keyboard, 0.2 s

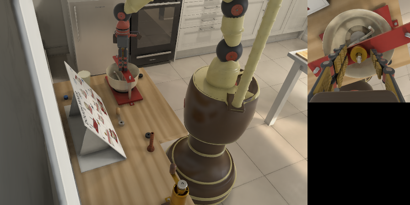R -107 746 1148, 1 100 1, -7 -1 100, 50. Base. Camera 912, 5 66 75, 100 -7 0

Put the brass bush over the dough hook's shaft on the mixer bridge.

> r21
